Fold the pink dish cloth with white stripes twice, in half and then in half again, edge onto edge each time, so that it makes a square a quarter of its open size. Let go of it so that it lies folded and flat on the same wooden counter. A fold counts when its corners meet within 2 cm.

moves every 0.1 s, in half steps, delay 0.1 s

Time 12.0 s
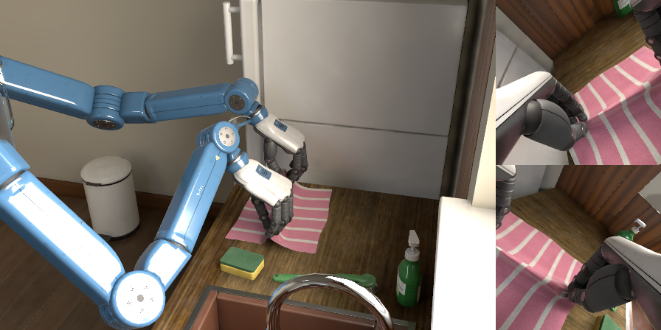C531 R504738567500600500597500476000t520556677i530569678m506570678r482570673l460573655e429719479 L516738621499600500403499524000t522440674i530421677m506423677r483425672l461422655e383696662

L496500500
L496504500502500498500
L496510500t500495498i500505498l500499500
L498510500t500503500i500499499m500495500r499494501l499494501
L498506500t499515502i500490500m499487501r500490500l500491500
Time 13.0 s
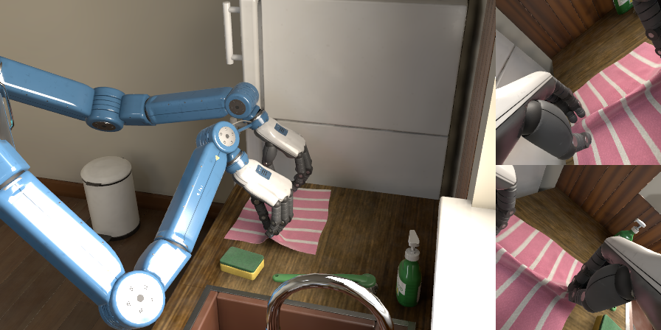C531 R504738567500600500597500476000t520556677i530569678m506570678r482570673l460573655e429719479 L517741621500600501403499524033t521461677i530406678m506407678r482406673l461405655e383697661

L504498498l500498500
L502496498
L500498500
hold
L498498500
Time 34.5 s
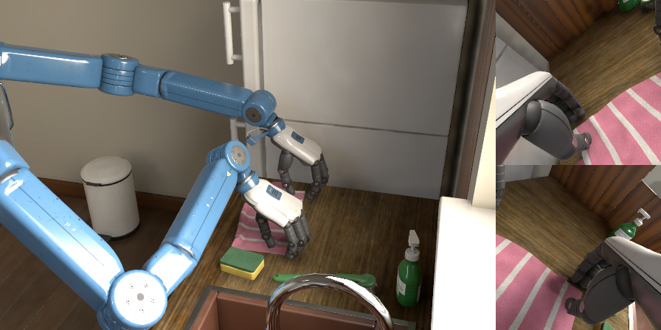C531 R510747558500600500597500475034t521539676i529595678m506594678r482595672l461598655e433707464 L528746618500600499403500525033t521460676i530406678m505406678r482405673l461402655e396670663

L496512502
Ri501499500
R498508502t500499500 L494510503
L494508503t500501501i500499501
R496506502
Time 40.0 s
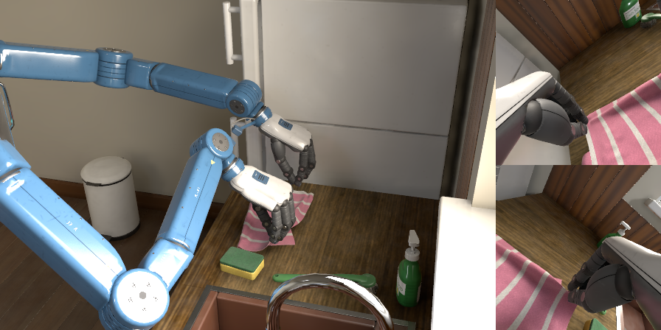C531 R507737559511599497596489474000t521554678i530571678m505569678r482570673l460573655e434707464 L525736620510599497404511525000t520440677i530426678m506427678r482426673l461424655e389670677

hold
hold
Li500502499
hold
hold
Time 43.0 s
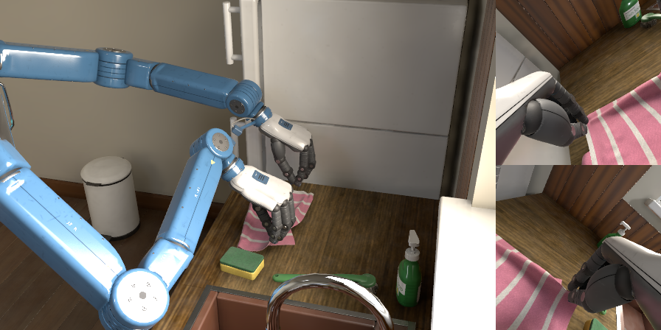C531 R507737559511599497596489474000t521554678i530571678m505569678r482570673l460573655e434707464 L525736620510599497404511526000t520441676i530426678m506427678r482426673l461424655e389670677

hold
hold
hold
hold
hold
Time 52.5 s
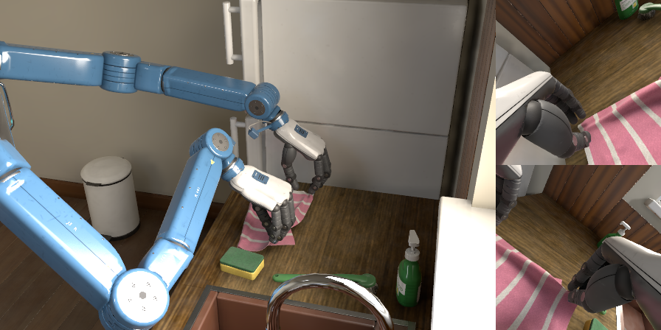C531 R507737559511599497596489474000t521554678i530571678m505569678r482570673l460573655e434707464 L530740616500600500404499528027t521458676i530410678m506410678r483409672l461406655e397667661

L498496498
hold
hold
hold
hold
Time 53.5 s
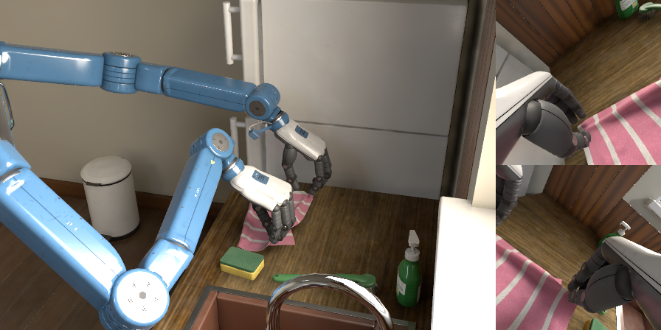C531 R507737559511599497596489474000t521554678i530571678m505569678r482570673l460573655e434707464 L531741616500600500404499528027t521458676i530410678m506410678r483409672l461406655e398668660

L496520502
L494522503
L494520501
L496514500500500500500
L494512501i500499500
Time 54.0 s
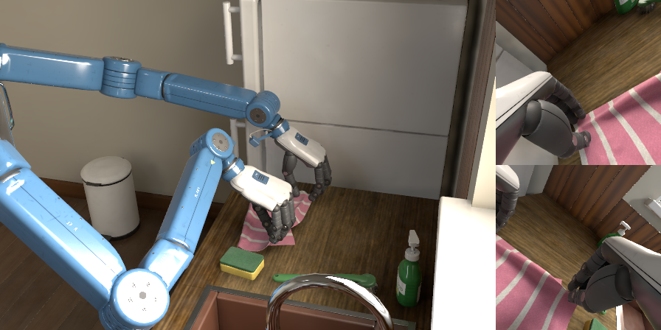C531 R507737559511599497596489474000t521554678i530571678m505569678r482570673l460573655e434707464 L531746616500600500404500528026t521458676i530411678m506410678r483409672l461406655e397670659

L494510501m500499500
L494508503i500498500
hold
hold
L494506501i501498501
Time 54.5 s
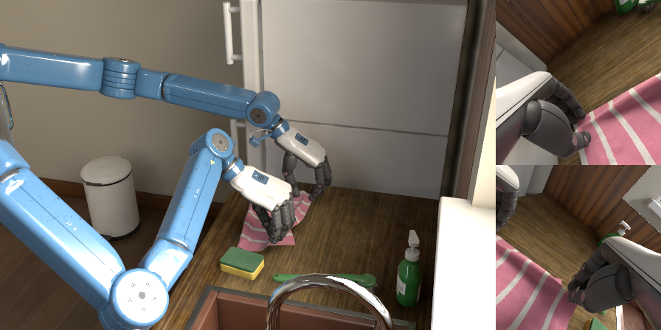C531 R507737559511599497596489474000t521554678i530571678m505569678r482570673l460573655e434707464 L531746616500600500404500528026t521457676i529410677m506410678r483409672l461406655e398670658

Lt500501500m499499500
hold
hold
Li500497501m500499501
Lt500500501
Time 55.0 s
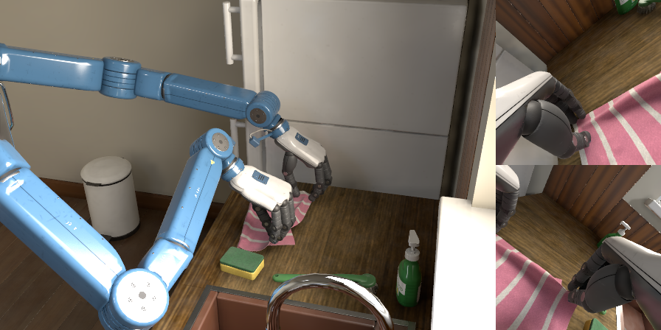C531 R507737559511599497596489474000t521554678i530571678m505569678r482570673l460573655e434707464 L531746616500600500404500528027t521458676i530410678m505409678r483409672l461406655e397670658

hold
hold
Lt500501500i500497501m501499500
hold
hold
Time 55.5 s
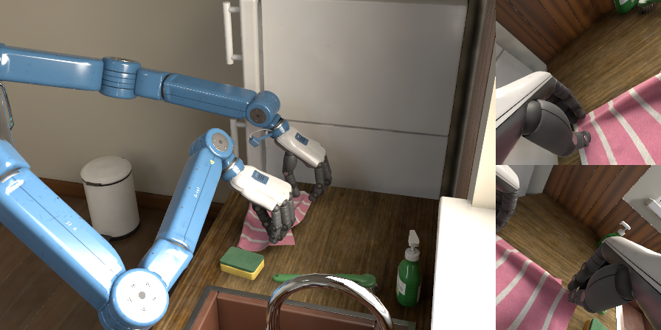C531 R507737559511599497596489474000t521554678i530571678m505569678r482570673l460573655e434707464 L531746616500600500404500528027t521457677i530410678m506409678r483409672l461406655e398670658

Lt500499500i500498501l500501500
L494506503500500500500t500495500i500503500m500504500r500504500l500504500
Li500504500m500505500l500505500
L494506503500500500500t500495500i500505500m500505500r500504500l500505500
Lt500494500i500505500m500505500r500504500l500505500
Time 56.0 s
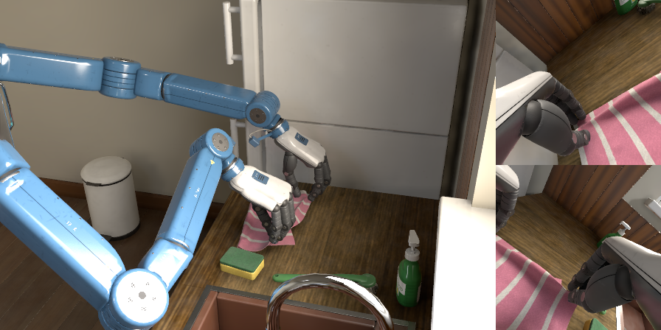C531 R507737559511599497596489474000t521554678i530571678m505569678r482570673l460573655e434707464 L531746616500600500404500528019t521454677i530414678m506413678r483413672l461411655e397670659

Li500505500m500505500r500504500l500505500
Lt500493499i500505500m500505500r500504500l500505500
L496506500t500493499i500505500m500505500r500504500l500505500
Lt500493499i500505500m500505500r500504500l500505500
Li500505500m500505500r500504500l500505500
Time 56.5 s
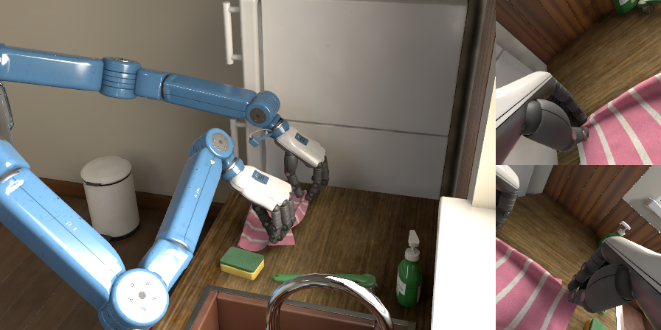C531 R507737559511599497596489474000t521554678i530571678m505569678r482570673l460573655e434707464 L531746615500600500404500528003t521446676i529422678m506421678r483419672l460419655e397670658

Lt500496500i500505500m500505500r500505500l500505500
L492506503i500505500m500505500r500505500l501505500
Lt500496500m500505500r500505500l501505500
Lt500494500i500501500m500505500r500505500
Li500500499r500505500
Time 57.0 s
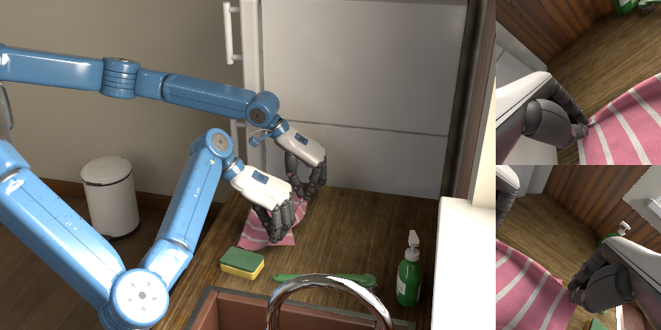C531 R507737559511599497596489474000t521554678i530571678m505569678r482570673l460573655e434707464 L531746615500600499404500528000t521444678i530425679m506428679r482427673l461427655e397670659

L494508503t501494498i500506498m500502499
Lt501489496i500510497m500504498
Lt502484494i499512497m500506497
hold
hold
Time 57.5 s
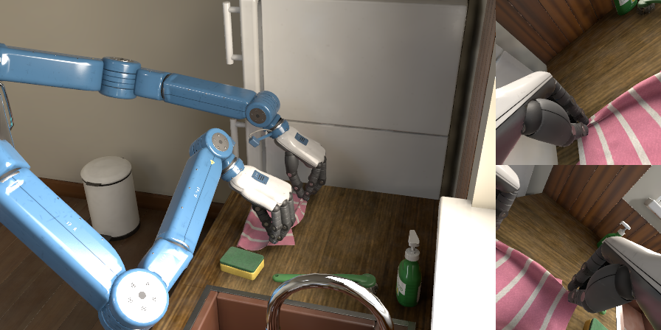C531 R507737559511599497596489474000t521554678i530571678m505569678r482570673l460573655e434707464 L531746616500600500404500528000t521443677i530428679m505429678r482430673l461427655e397670659

hold
hold
hold
hold
hold
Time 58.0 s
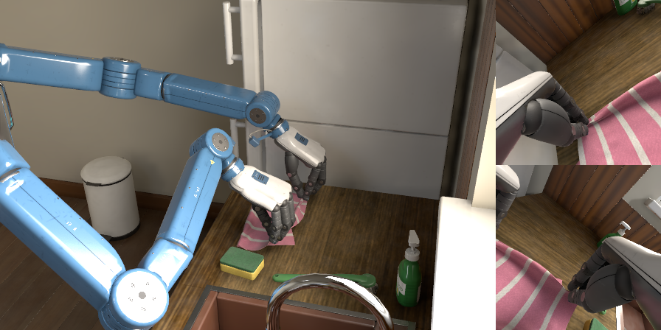C531 R507737559511599497596489474000t521554678i530571678m505569678r482570673l460573655e434707464 L531746615500600500404500528000t521443677i530428679m505429678r482430673l461427655e397670659

L494494503
L490490503500500498500e501492506
L484480506499500494500e494490525
L481468506497500492500
L479464506497500492500
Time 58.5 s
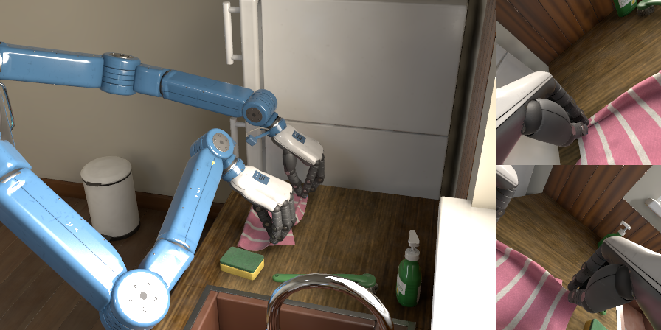C531 R507737559511599497596489474000t521554678i530571678m505569678r482570673l460573655e434707464 L529742616504600500404504528000t521442677i530429678m505429678r482430673l461427655e395669666

L477470506495500490500
L480478504495500492500
L482488504498500496500
L490494501498500498500
hold
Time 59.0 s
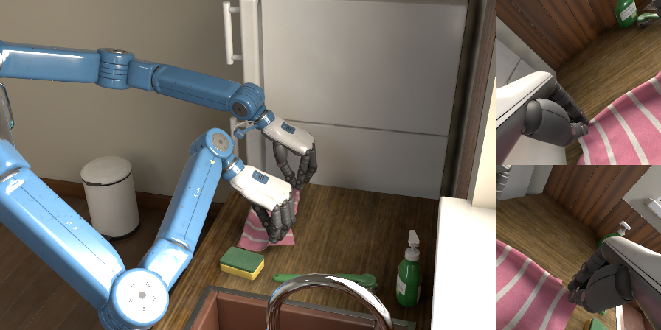C531 R507737559511599497596489474000t521554678i530571678m505569678r482570673l460573655e434707464 L526737617510599497404510527000t521442677i530428678m505429678r482430673l461427655e390669675

hold
hold
hold
hold
L496496502
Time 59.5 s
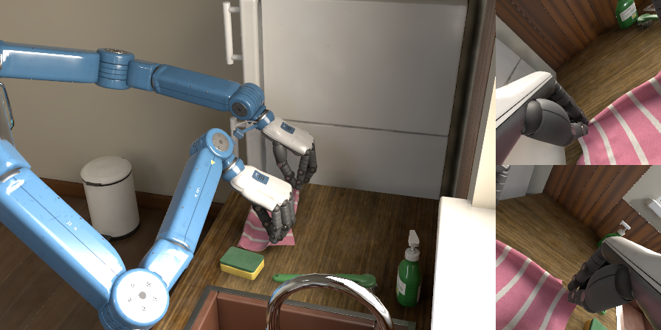C531 R507737559511599497596489474000t521554678i530571678m505569678r482570673l460573655e434707464 L526737617510599497404510527000t521442677i530428678m505429678r482430673l461427655e390669675

L496498502
L496498502
hold
hold
hold
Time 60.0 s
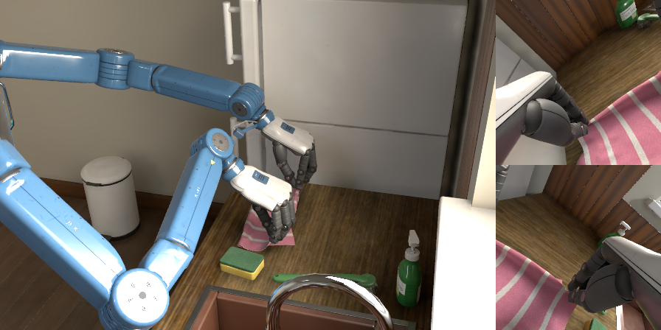C531 R507737559511599497596489474000t521554678i530571678m505569678r482570673l460573655e434707464 L526738618510599497404510527000t521442677i530428678m505429678r482430673l461427655e390670675

hold
hold
hold
hold
hold
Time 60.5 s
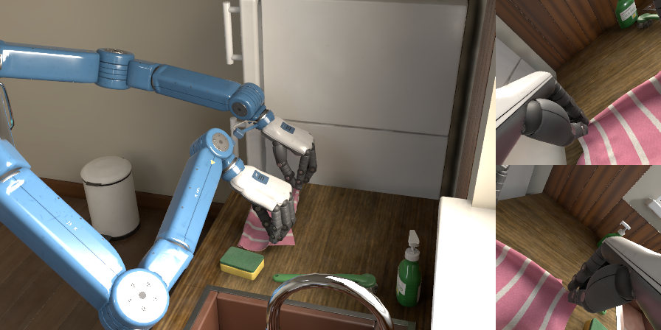C531 R507737559511599497596489474000t521554678i530571678m505569678r482570673l460573655e434707464 L526738618510599497404510527000t521442677i530428678m505429678r482430673l461427655e390670675

hold
hold
hold
hold
hold
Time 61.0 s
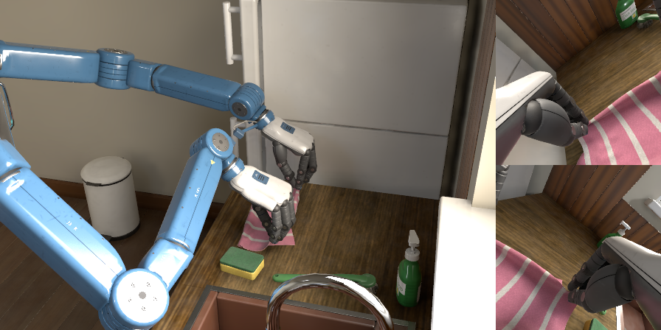C531 R507737559511599497596489474000t521554678i530571678m505569678r482570673l460573655e434707464 L526738618510599497404510527000t521442677i530428678m505429678r482430673l461427655e390670675

hold
hold
hold
hold
hold
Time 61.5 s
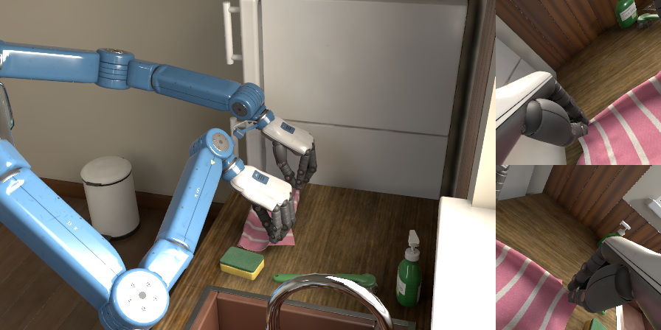C531 R507737559511599497596489474000t521554678i530571678m505569678r482570673l460573655e434707464 L526738618510599497404510527000t521442677i530428678m505429678r482430673l461427655e390670675

hold
hold
hold
hold
hold
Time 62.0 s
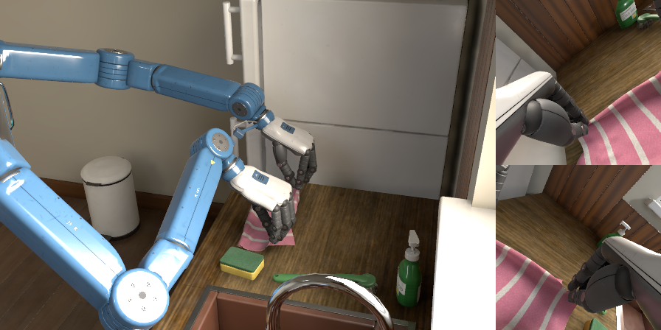C531 R507737559511599497596489474000t521554678i530571678m505569678r482570673l460573655e434707464 L526738617510599497404510527000t521442677i530428678m505429678r482430673l461427655e390670675

hold
hold
hold
hold
hold
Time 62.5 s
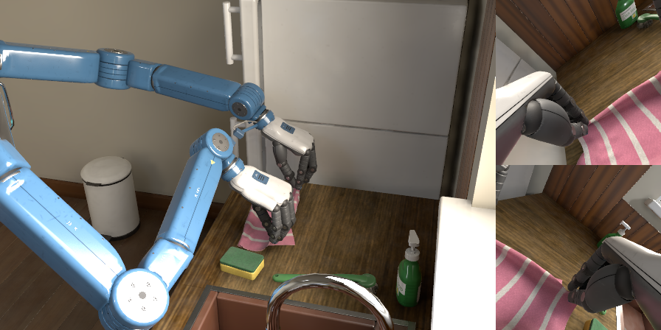C531 R507737559511599497596489474000t521554678i530571678m505569678r482570673l460573655e434707464 L526738617510599497404510527000t521442677i530428678m505429678r482430673l461427655e390670675

hold
hold
hold
hold
hold
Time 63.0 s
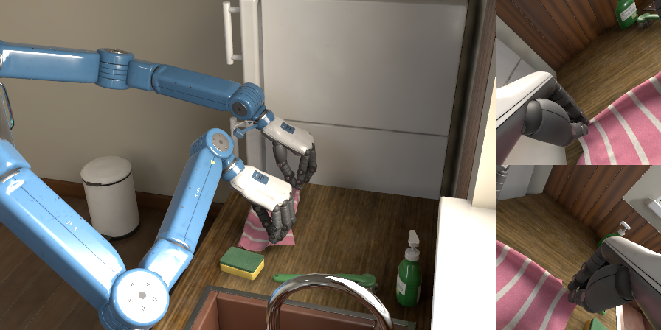C531 R507737559511599497596489474000t521554678i530571678m505569678r482570673l460573655e434707464 L526738617510599497404510527000t521442677i530428678m505429678r482430673l461427655e390670675

hold
hold
hold
hold
hold
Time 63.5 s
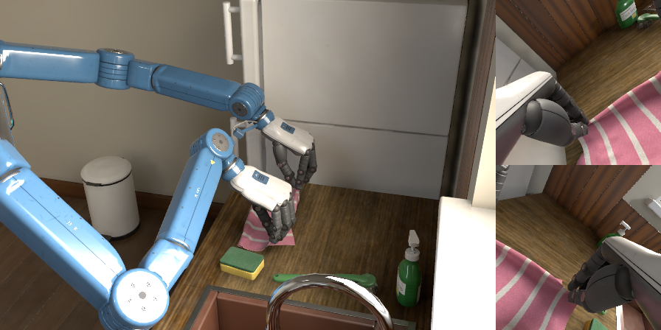C531 R507737559511599497596489474000t521554678i530571678m505569678r482570673l460573655e434707464 L526738618510599497404510527000t521442677i530428678m505429678r482430673l461427655e390670675

hold
hold
hold
hold
hold
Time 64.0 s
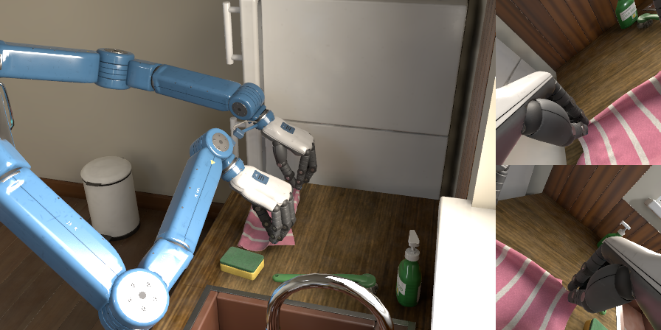C531 R507737559511599497596489474000t521554678i530571678m505569678r482570673l460573655e434707464 L526738618510599497404510527000t521442677i530428678m505429678r482430673l461427655e390670675

hold
hold
hold
hold
hold
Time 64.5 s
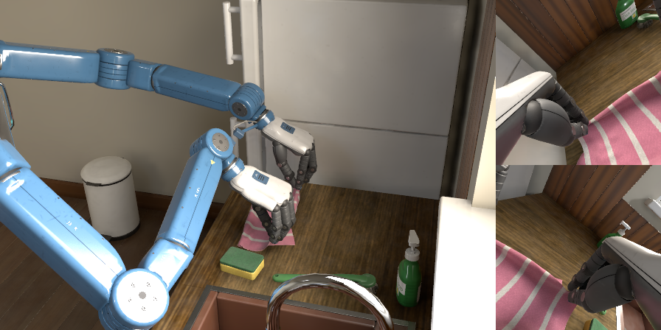C531 R507737559511599497596489474000t521554678i530571678m505569678r482570673l460573655e434707464 L526738617510599497404510527000t521442677i530428678m505429678r482430673l461427655e390670675

hold
hold
hold
hold
hold
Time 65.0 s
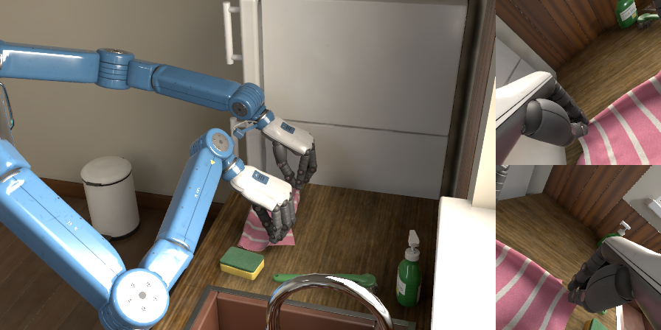C531 R507737559511599497596489474000t521554678i530571678m505569678r482570673l460573655e434707464 L526738617510599497404510527000t521442677i530428678m505429678r482430673l461427655e390670675

hold
hold
hold
hold
hold
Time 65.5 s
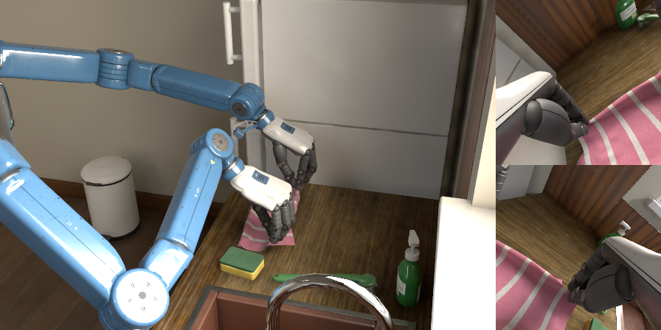C531 R507737559511599497596489474000t521554678i530571678m505569678r482570673l460573655e434707464 L526738618510599497404510527000t521442677i530428678m505429678r482430673l461427655e390670675

hold
hold
hold
hold
hold
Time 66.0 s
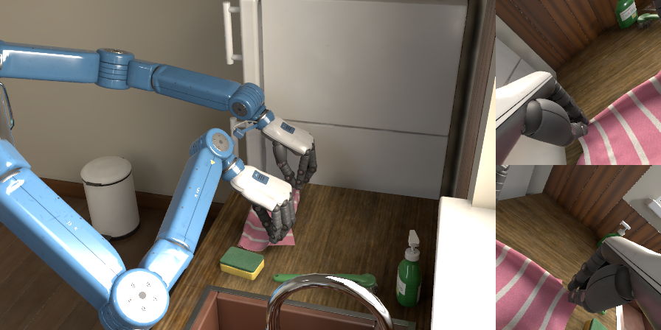C531 R507737559511599497596489474000t521554678i530571678m505569678r482570673l460573655e434707464 L526738617510599497404510527000t521442677i530428678m505429678r482430673l461427655e390670675

hold
hold
hold
hold
hold
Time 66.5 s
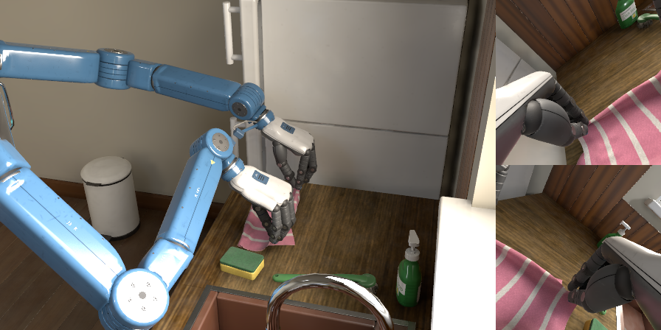C531 R507737559511599497596489474000t521554678i530571678m505569678r482570673l460573655e434707464 L526738617510599497404510527000t521442677i530428678m505429678r482430673l461427655e390670675

hold
hold
hold
hold
hold
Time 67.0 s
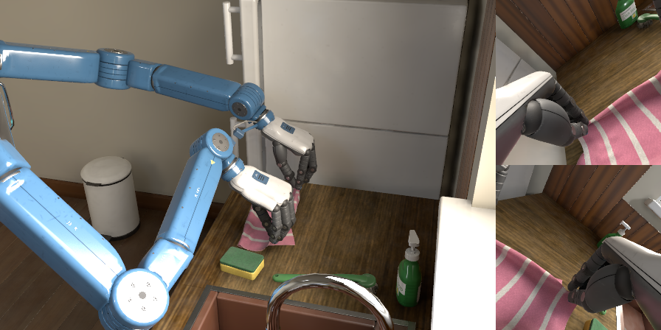C531 R507737559511599497596489474000t521554678i530571678m505569678r482570673l460573655e434707464 L526738618510599497404510527000t521442677i530428678m505429678r482430673l461427655e390670675

R492490503500500496500 L490490503500500496500
R484480506497500492500 L484480506499502492500
R473464509495502486500 L473464509494502484500
R463450512494504481500 L463450512492502479500
R455438515491504475500 L455440517491502475500e448512566
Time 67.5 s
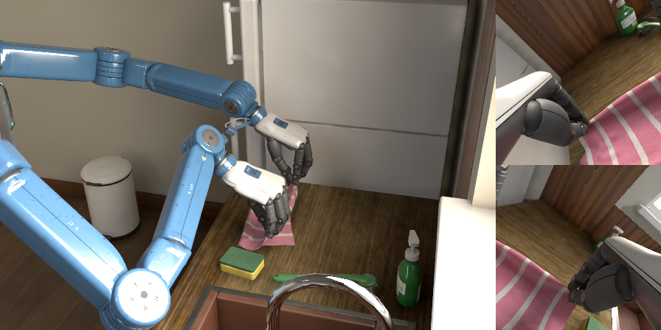C531 R503730561521598495594479473000t521554678i530571678m505569678r482570673l460573655e434707465 L522731619521598495406521528000t521442677i530428678m505429678r482430673l461427655e383671685

R451432517489504471500 L453434515489502471500e442516564
R455436517491502473500e509506531 L455438513489502475500e443524554
R459444516492502477500e475554551 L459444512492502479500e450524541
R461444512492502481500e437598577 L461446510492502481500
R453440513492502481500e426600588 L457438512492502481500
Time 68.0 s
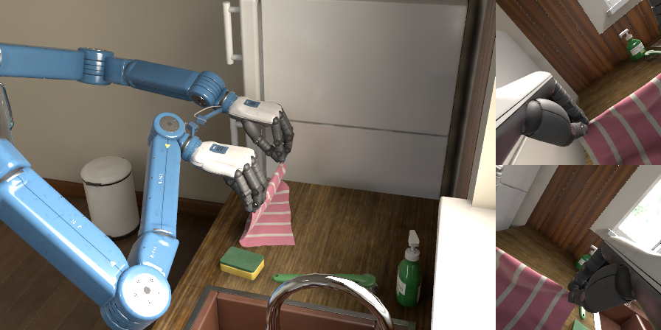C531 R493713564542590488586456474000t521554678i530571678m505569678r482570673l460573655e429717476 L512714622543589488415545527000t521442677i530428678m505429678r482430673l461427655e367677700

R449434515492502479500e440574580 L451434515492502481500
R447432515490502477500e459550570 L449432515492502481500
R453430515490502477500e474532561 L453432513492500481500
R459430514492502479500e484522556 L459430510492500481500
R465426512494502481500e484520562 L467428509492502483500
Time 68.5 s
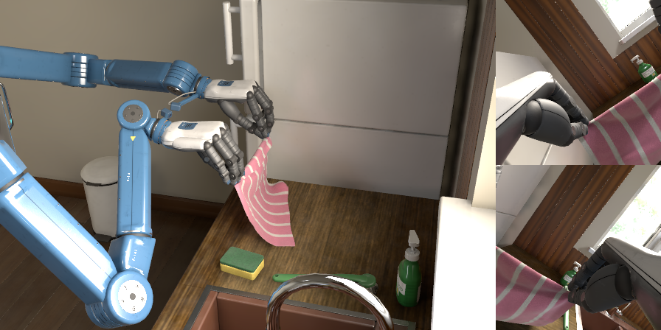C531 R482696567557580483577440477000t521554678i530571678m505569678r482570673l460573655e419729491 L502697626558580483424560524000t521442677i530428679m505429678r482430673l461427655e355683707

R469426511494500484500e477522571 L471426507495502486500
R475426509495500488500e472522579 L475426507497500490500
R481430506497500490500e468522580 L480430504497500492500
R484442504497500492500e469518569 L486444503497500492500
R490462501497502492500e477512547 L490460501
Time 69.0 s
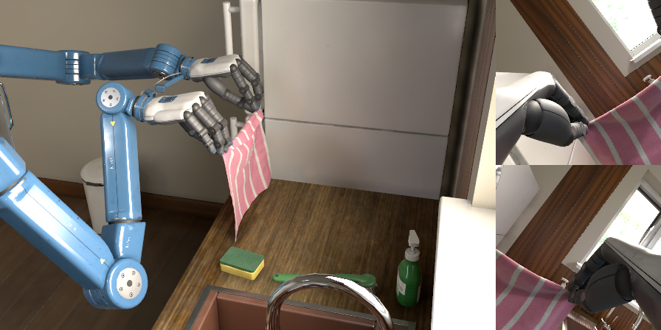C531 R475675569566573480570431479000t521554678i530571678m505569678r482570673l460573655e411736513 L495677627567572480432570522000t521442677i530428679m505429678r482430673l461427655e348682712

R496478500e486506523 L494478501
Re493502509 L498490498
hold
R498498496 L498498496500500498500
hold
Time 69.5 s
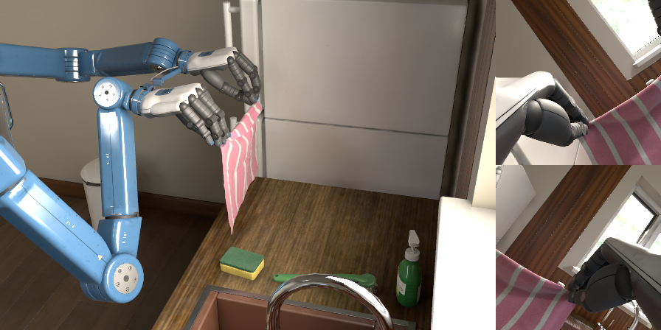C531 R475672569567571479568430479000t521554678i530571678m505569678r482570673l460573655e409736517 L495674628568571480432571521000t521442677i530428679m505429678r482430673l461427655e348681712

hold
hold
hold
R500500498 L500498496
hold
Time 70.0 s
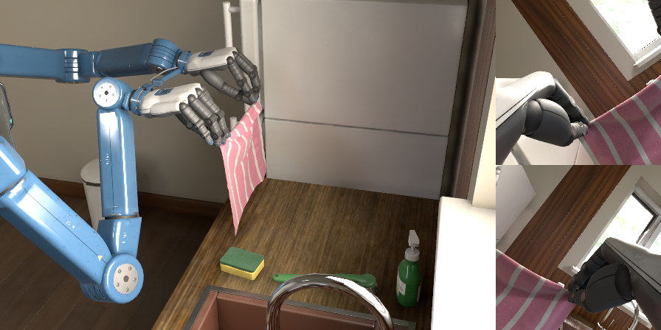C531 R475672569567571479568429479000t521554678i530571678m505569678r482570673l460573655e409736516 L495674628568571479433571521000t521442677i530428679m505429678r482430673l461427655e348681712

L500498496
hold
hold
hold
hold
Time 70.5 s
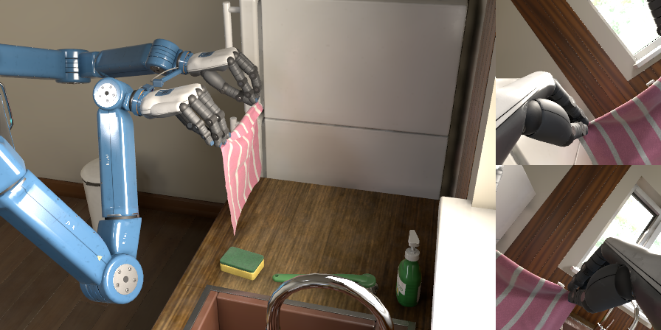C531 R475673569567571479568429479000t521554678i530571678m505569678r482570673l460573655e409736516 L495674627568571480433571521000t521442677i530428679m505429678r482430673l461427655e348681712

hold
hold
hold
hold
hold
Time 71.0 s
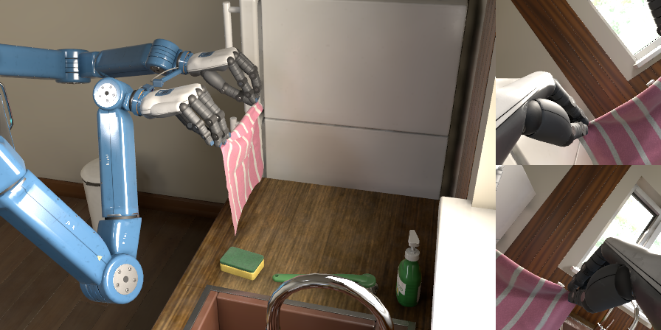C531 R475673569567571479568429479000t521554678i530571678m505569678r482570673l460573655e409736516 L495674627568571480433571521000t521442677i530428679m505429678r482430673l461427655e348681712

hold
hold
hold
hold
hold
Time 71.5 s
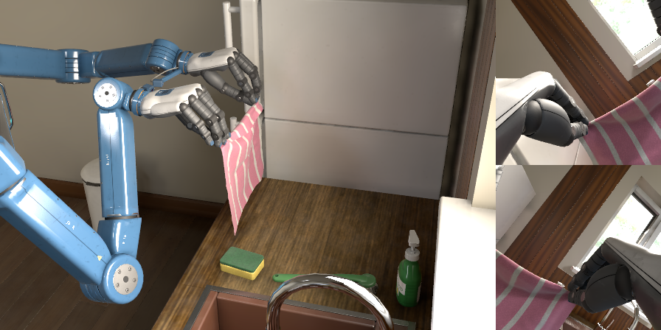C531 R475673569567571479568429479000t521554678i530571678m505569678r482570673l460573655e409736516 L495674627568571480433571521000t521442677i530428679m505429678r482430673l461427655e348681712

hold
hold
hold
hold
hold
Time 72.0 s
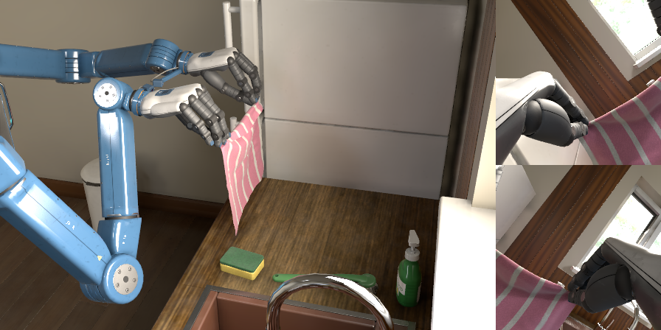C531 R475673569567571479568429479000t521554678i530571678m505569678r482570673l460573655e409736516 L495674627568571480433571521000t521442677i530428679m505429678r482430673l461427655e348681712

hold
hold
hold
hold
hold
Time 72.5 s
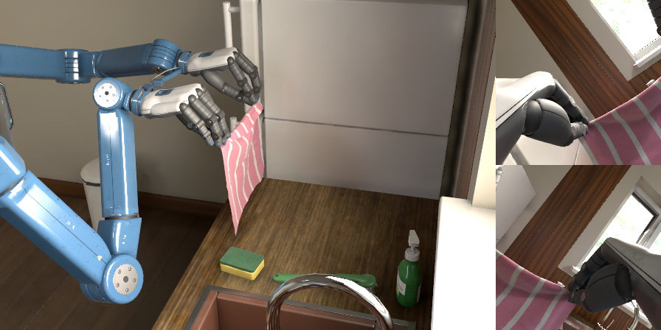C531 R475673569567571479568429479000t521554678i530571678m505569678r482570673l460573655e409736516 L495674627568571480433571521000t521442677i530428679m505429678r482430673l461427655e348681712

hold
R490498499500500498500 L490498501
R480500502500500496500 L480500504498500498500
R465504510497498494500 L467502509497500494500
R455508513495498490500 L455508513497500490500
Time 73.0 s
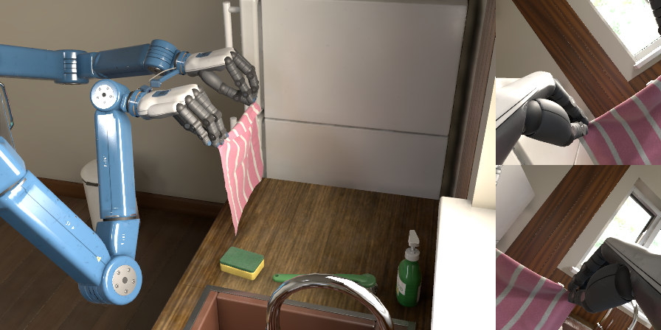C531 R472673570569569479566428480000t521554678i530571678m505569678r482570673l460573655e407738516 L492675628569569479434572521000t521442677i530428679m505429678r482430673l461427655e344684713

R451518513495500486500 L451516515495500486500
R457530512497500486500e451526477 L459530512495502486500
R481548506497500494500e433532477 L482546506
R506560497500500504500 L506558495500500502500
R531558487503500510500 L531558485503500510500
